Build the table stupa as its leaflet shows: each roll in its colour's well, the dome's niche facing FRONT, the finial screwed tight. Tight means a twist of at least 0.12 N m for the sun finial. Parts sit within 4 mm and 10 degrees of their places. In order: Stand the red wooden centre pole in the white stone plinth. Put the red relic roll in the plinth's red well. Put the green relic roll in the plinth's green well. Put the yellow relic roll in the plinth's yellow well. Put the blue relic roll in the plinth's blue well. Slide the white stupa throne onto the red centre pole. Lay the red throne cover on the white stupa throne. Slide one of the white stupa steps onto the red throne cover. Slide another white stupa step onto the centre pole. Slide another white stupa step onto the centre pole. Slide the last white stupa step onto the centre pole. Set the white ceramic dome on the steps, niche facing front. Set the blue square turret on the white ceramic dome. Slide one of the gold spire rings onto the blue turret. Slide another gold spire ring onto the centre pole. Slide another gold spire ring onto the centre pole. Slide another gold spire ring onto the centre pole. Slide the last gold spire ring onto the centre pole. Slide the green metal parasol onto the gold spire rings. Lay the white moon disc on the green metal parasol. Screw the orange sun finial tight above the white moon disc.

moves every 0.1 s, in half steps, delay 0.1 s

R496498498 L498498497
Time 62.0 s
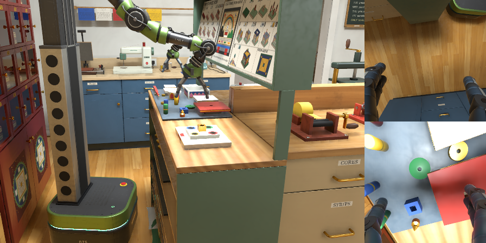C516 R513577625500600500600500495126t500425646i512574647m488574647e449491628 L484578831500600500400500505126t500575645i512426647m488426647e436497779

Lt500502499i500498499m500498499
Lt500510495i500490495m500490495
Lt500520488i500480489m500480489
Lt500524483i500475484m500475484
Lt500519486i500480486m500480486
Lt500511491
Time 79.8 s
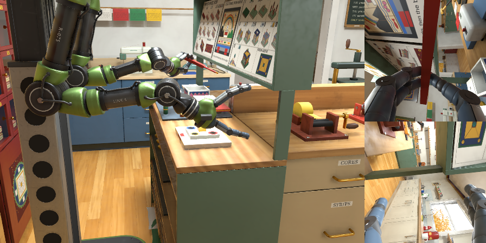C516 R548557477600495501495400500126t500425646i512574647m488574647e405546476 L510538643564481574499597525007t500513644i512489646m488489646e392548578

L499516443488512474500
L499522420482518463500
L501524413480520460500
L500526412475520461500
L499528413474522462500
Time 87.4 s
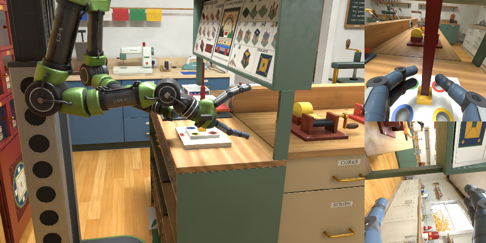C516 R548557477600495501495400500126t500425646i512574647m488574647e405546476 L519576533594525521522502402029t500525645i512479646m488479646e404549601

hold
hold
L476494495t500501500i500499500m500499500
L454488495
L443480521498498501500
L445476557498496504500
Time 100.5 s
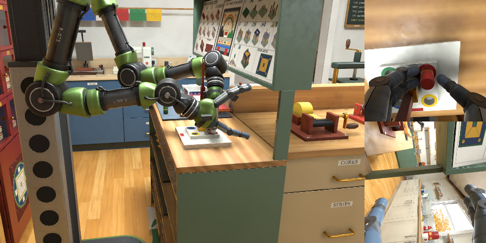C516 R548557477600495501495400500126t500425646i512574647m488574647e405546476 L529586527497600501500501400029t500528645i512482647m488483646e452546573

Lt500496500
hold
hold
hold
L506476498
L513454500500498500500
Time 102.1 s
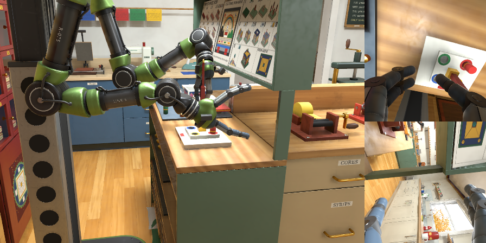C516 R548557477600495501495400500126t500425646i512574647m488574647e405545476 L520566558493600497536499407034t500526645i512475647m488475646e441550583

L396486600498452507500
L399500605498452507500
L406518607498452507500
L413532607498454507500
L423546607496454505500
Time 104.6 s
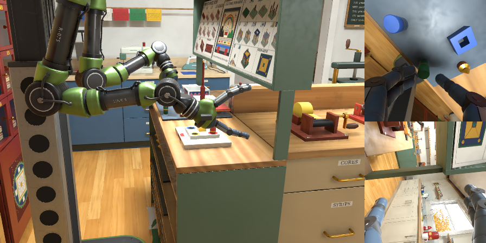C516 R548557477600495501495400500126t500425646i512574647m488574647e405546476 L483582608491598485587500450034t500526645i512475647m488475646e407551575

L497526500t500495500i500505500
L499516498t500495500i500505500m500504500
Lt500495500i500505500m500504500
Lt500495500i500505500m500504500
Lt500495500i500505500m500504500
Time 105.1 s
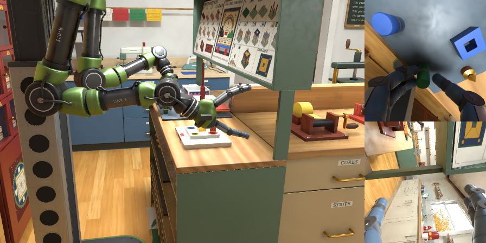C516 R548557477600495501495400500126t500425646i512574647m488574647e405546476 L483587608491598485587500450022t500520645i512481647m488480646e406551574

Lt500495500i500505500m500504500
Lt500495500i500505500m500504500
Lt500500499i500501500m500504500
Lt500497499i500503499m500502500
Lt500491496i500507497m500505498
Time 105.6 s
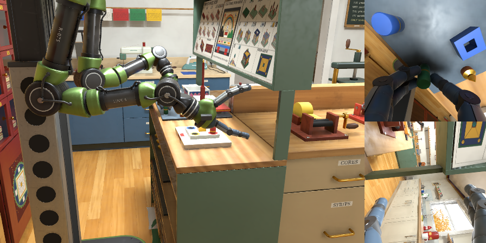C516 R548557477600495501495400500126t500425646i512574647m488574647e405546476 L483587608491598485587500450015t500517646i512484647m488484647e406551574

Lt500485494i500511495m500509496
Lt500487495
L500488500
L500468500
L511452484500500497500
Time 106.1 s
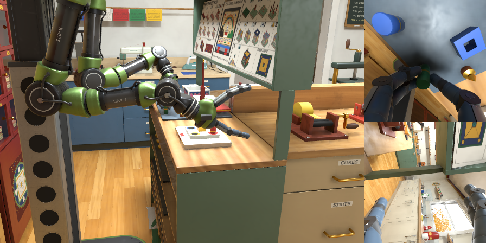C516 R548557477600495501495400500126t500425646i512574647m488574647e405546476 L483586608491598485587500450012t500515645i512485646m488485646e406551574

L529448455
L547452426499502496500
L562460407498506494500
L570470394498510491500
L573478388497510490500t500486494i500512496m500510496
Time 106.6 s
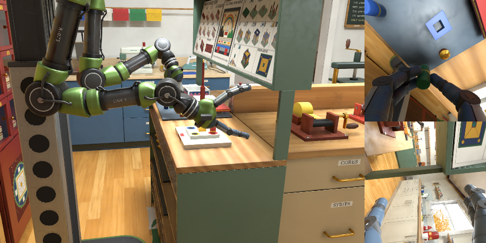C516 R548557477600495501495400500126t500425646i512574647m488574647e405546476 L491577596493599485586498449012t500515645i512485646m488485646e407551578

L572488384496512488500
L571500382496512488500
L571506382496512488500
L573506381496510488500
L575502384495510486500
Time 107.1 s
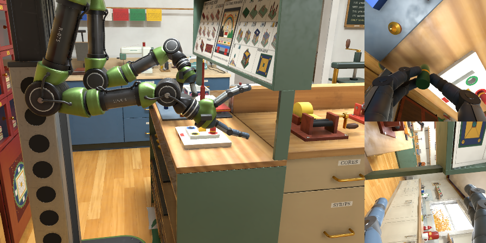C516 R548557477600495501495400500126t500425646i512574647m488574647e405546476 L507575572499599484581491442012t500514645i512485647m488485646e411552584

L578496388495510486500
L576494396494510489500
L569494406
L557500423
L541506441498502497500
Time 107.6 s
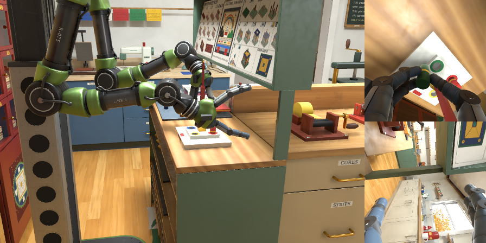C516 R548557477600495501495400500126t500425646i512574647m488574647e405546476 L522575549504598481576485437012t500514644i512485647m488485646e425552584

L524508462
L510506477t500489496i500511496m500509497
Lt500491497i500509496m500507497
hold
Li500509497
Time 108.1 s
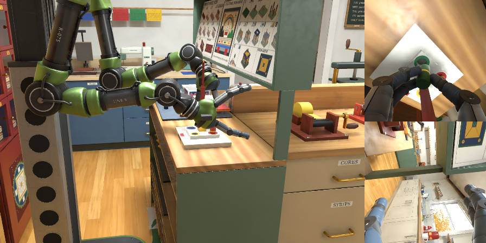C516 R548557477600495501495400500126t500425646i512574647m488574647e405546476 L526576543505598481576484437012t500514645i512485647m488485646e430552582

hold
L498500501
L498504501503500500500
L498508501
L498510501506500501500
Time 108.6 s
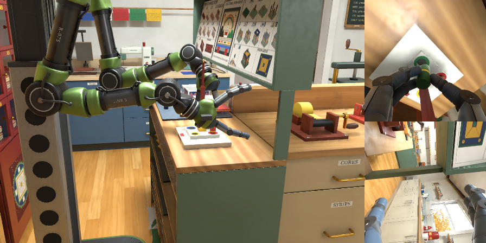C516 R548557477600495501495400500126t500425646i512574647m488574647e405546476 L526577543505598481576484437013t500515645i512485647m488485646e430552582

L498512501
L498514501506500501500
L500514500506500501500
L498514501
L500512503
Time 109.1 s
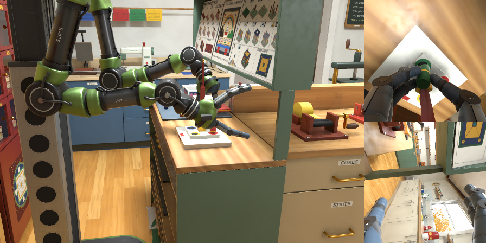C516 R548557477600495501495400500126t500425646i512574647m488574647e405546476 L527580543504599484576487436013t500515645i512485647m488485646e430552582

L498510504
L497508502
L494504502
L493502500501498502500
L496502501504498505500
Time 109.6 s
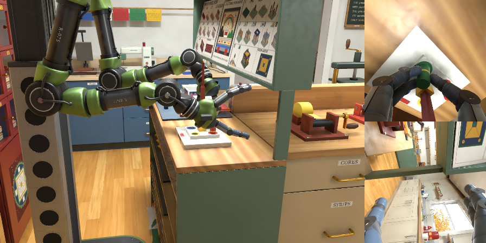C516 R548557477600495501495400500126t500425646i512574647m488574647e405546476 L526582543504599485576487436013t500515645i512485647m488485646e430552582

L499506498505500509500
L503508498505500514500
L506510498504500515500
L506510498504500515500
L506508498504500515500
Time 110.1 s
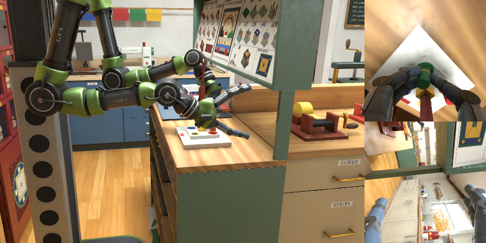C516 R548557477600495501495400500126t500425646i512574647m488574647e405546476 L527584543497599488577495436013t500515645i512485647m488485646e434551581

L506506498507500515500
L503502498504500512500
L502502499t500492497i500508497m500506498
Lt500497499i500503499m500503499
Lt500501500i500499500m500499500
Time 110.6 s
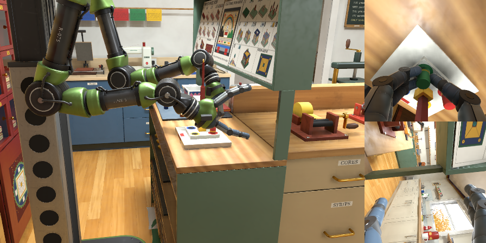C516 R548557477600495501495400500126t500425646i512574647m488574647e405546476 L528585543488599491577504436013t500515645i512485647m488485646e440550579

Lt500502500i500498500m500498500
Lt500503500i500497500m500497500
Lt500504500i500496500m500496500
Lt500508500i500491500m500491500
Li500493500m500494501
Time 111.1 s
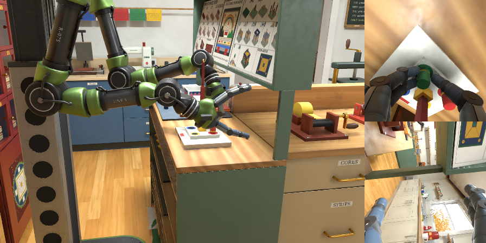C516 R548557477600495501495400500126t500425646i512574647m488574647e405546476 L528585543488599491577504436021t500519645i512481647m488481646e440550579

Lt500506501
Lt500503500
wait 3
L508490527502500499500
L517480555505504496500
L526466581515516486500
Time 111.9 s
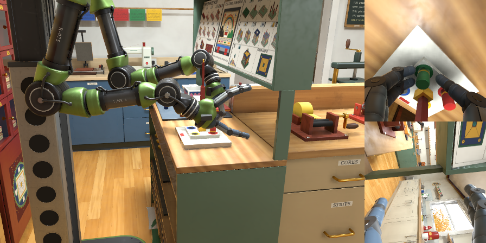C516 R548557477600495501495400500126t500425646i512574647m488574647e405546476 L528585543488599491577504436034t500526645i512475647m488475647e440550580

L528460592527530476500
L519460587541540468500
L507466575547546466500
L495472562552550465500
L489474554553550467500
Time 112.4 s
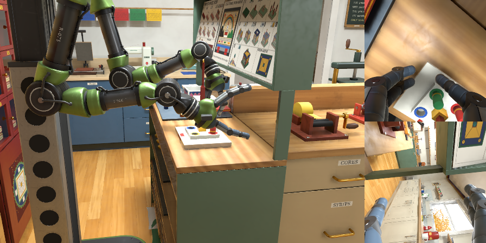C516 R548557477600495501495400500126t500425646i512574647m488574647e405545476 L534578559502600508566505425034t500526645i512475647m488475647e439550581

L486476551552552470500
L487476548555552473500
L485478549555552476500
L482478549557552479500
L478478550557552482500
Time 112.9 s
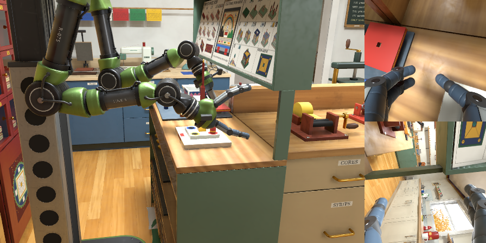C516 R548557477600495501495400500126t500425646i512574647m488574647e405546476 L533573573536584539534527410034t500526645i512475647m488475647e428552583

L476478551556554485500
L476478551556554487500
L476478551558554491500m500499500
L476478551558554493500
L475478552558554496500
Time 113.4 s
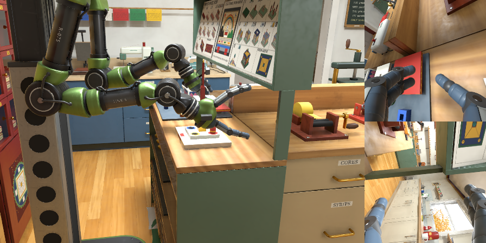C516 R548557477600495501495400500126t500425646i512574647m488574647e405546476 L529568584563560549505560420034t500526645i512475647m488475647e413552586

L474480555557556499500
L474482555557556502500
L475484557556556505500
L475484557556556507500
L477484558556556510500
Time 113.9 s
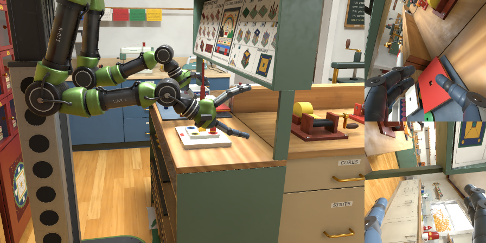C516 R548557477600495501495400500126t500425646i512574647m488574647e405546476 L525563595583540540480587454034t500526645i512475647m488475647e400550586

L478484557554556514500
L479486559553556517500
L481488557551558521500
L482486559550558522500
L481486557549558525500
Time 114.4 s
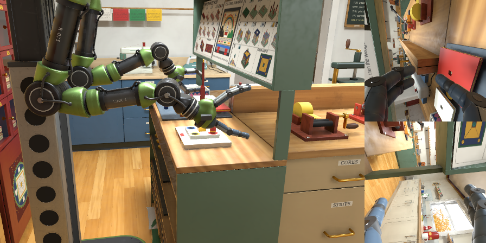C516 R548557477600495501495400500126t500425646i512574647m488574647e405546476 L521560606591536520464593498034t500526645i512475647m488475647e396549580

L479486559546558527500
L478488560546558530500
L475494559543558533500
L474498558541558534500
L470504556541558537500
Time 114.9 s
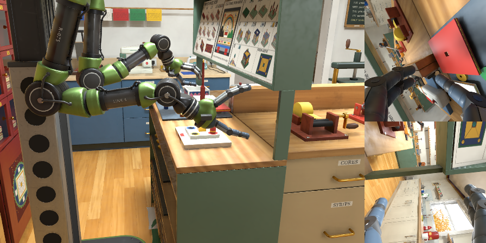C516 R548557477600495501495400500126t500425646i512574647m488574647e405546476 L517558619585552494457576550034t500526645i512475647m488475647e407551578

L467508553538558539500
L465512550534558542500
L464512548533558543500
L464514545530558545500
L464516542528558546500
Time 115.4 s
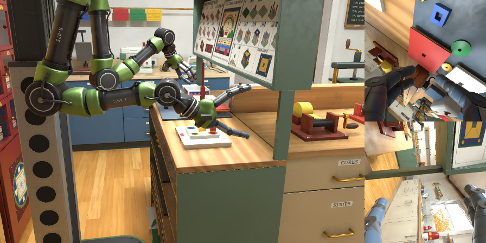C516 R548557477600495501495400500126t500425646i512574647m488574647e405546476 L510560630561576479469547583034t500526645i512475647m488475647e420552585

L463518544525560549500
L457522548522558549500
L441534561517554545500
L422546572515544539500
L404558581509530525500
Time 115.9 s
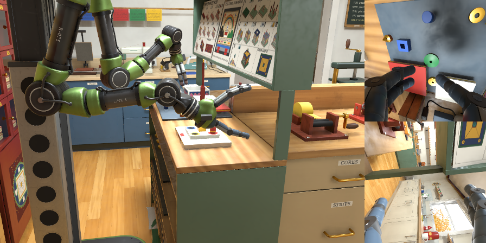C516 R548557477600495501495400500126t500425646i512574647m488574647e405546476 L503564639526594477494526596034t500526645i512475647m488475647e429551592

L393566584
L391568581
L399566575
L418556561501500502500
L441542545
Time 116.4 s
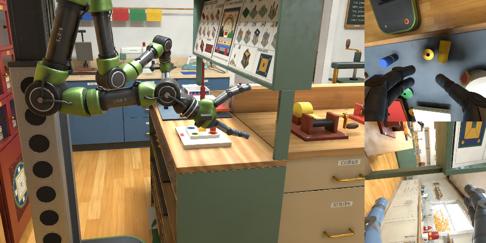C516 R548557477600495501495400500126t500425646i512574647m488574647e405546476 L481579658509597478507522597034t500526645i512475647m488475647e424552590

L467524526
hold
hold
hold
hold
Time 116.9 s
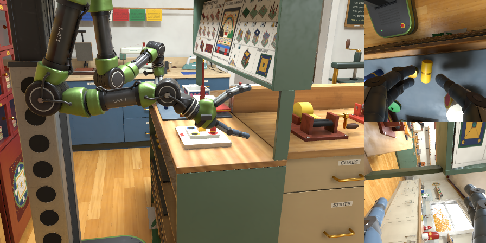C516 R548557477600495501495400500126t500425646i512574647m488574647e405546476 L473584664508597478507521597034t500526645i512475647m488475647e423552590

hold
L499500498
L498504497
L495510494502498499500
L495518494
L495522494
L496524495
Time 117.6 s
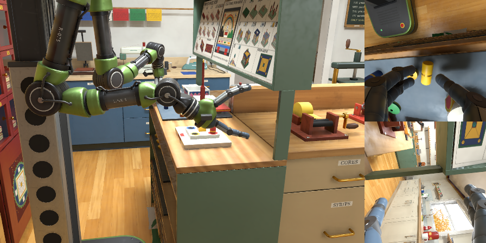C516 R548557477600495501495400500126t500425646i512574647m488574647e405546476 L473586664508597479506521598034t500526645i512475647m488475647e422552589

L498522497
L499516498t500496501i500506500m500506500
L499510498
Lt500495500
Lt500494500i500506500m500506500
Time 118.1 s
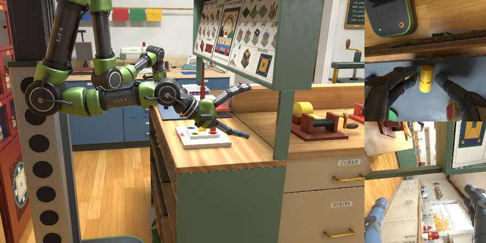C516 R548557477600495501495400500126t500425646i512574647m488574647e405546476 L473590663509597479506521598030t500525646i512477647m488477647e421552587

Lt500494500i500506500m500506500
Lt500494500i500506500m500506500
Lt500499500i500501500m500506500
Lt500495498i500504498m500503498
Lt500490496i500508497m500507497
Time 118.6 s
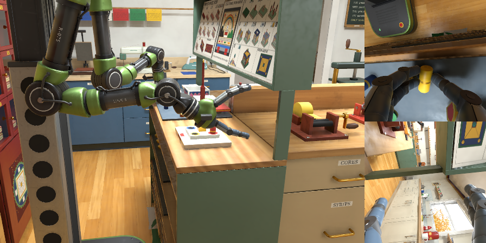C516 R548557477600495501495400500126t500425646i512574647m488574647e405546476 L473590663509597479506520598018t500518646i512484648m488484648e421552587

Lt500484493i500512495m500511495
Lt500484493i500512495
Li500513495m500512495
hold
hold
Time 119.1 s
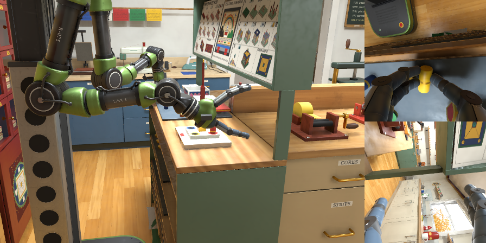C516 R548557477600495501495400500126t500425646i512574647m488574647e405546476 L473590663509597479506520598015t500516645i512484647m488484647e421552587

L500478497
L507456492
L529438472
L555436450499500498500
L579436429494504489500
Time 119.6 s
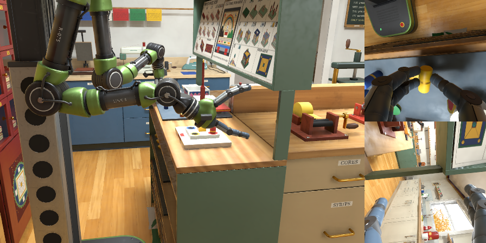C516 R548557477600495501495400500126t500425646i512574647m488574647e405546476 L474585662509597479506520598015t500516645i512484647m488485647e422552588

L592438422490508477500
L593440421481512462500
L590444423474514449500
L579450429467514444500
L572454432461512442500
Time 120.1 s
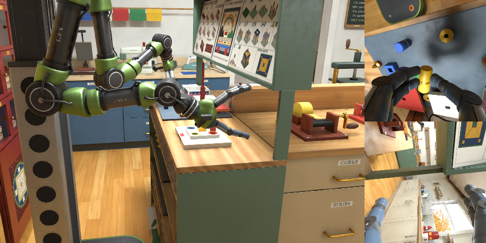C516 R548557477600495501495400500126t500425646i512574647m488574647e405546476 L492572646524592470515526595015t500516645i512484647m488485647e423552588

L568456435453510445500
L566458434448508449500
L566462434445508454500
L563464434440506458500
L560466434436504463500
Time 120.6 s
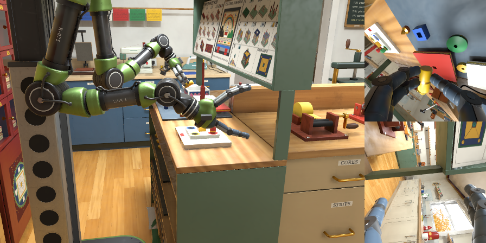C516 R548557477600495501495400500126t500425646i512574647m488574647e405546476 L508563631550564442535546581015t500516645i512484647m488485647e423552588

L557466433433504468500
L556470432431502475500
L554472429430502481500
L551474425429502486500
L546474422428502492500t500487495
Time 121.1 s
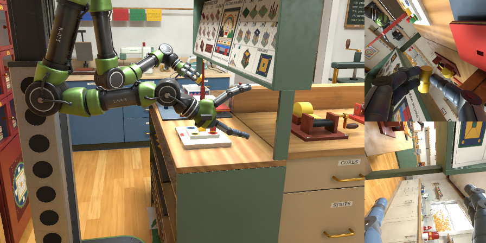C516 R548557477600495501495400500126t500425646i512574647m488574647e405546476 L520556616557519420549570552014t500516645i512484647m488485646e424552589

L542476420428500498500
L537478416428500502500
L529482412428500508500
L519488410429500512500
L509494407429500516500
